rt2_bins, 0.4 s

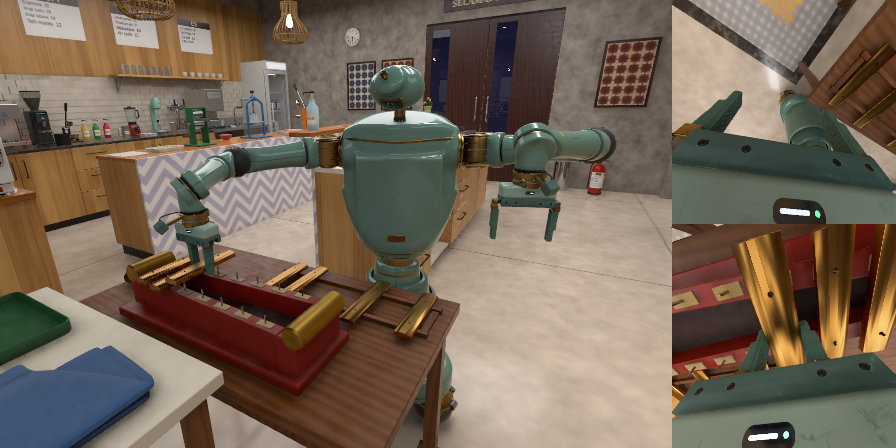R 573 -475 155, 0 0 -100, -33 -94 0, 42. L 468 299 242, -1 0 -100, 0 -100 0, 110. Base. Camera 1352 42 555, -93 -20 -32, -20 98 -3

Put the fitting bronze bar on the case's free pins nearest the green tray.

0 129 125 126 128 128 128 182 128 128 128 128 128 128 0 128 128 128
